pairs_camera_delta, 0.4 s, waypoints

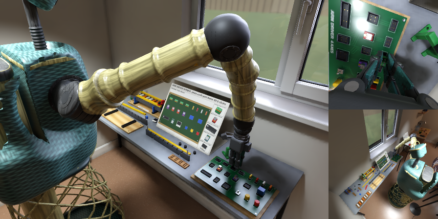R 337 249 1050, -1 89 46, 71 -32 62, 14. Base. Camera 1515, -1 -88 -47

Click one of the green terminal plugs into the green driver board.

position x=-1 y=+2 z=+1 grip=-14
